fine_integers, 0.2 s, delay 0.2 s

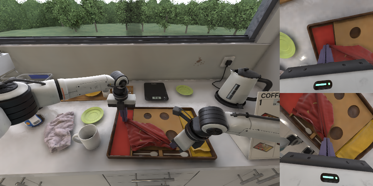R 386 -171 39, 22 15 -96, 57 -82 0, 2. L 546 59 33, 1 -1 -100, -10 -99 1, 2. Base. Head -3 39. Camera 156 -5 533, 78 -4 -63, -5 -100 0
38584,-17051,3925,-28969,-8994,-3874,203,54633,5910,3339,31261,-1575,175,155,0,0,0,-531,6802

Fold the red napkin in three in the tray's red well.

38204,-16646,3608,-28988,-9000,-3825,0,54327,6332,3043,31307,-1534,181,0,8,-6,-2,-537,6804
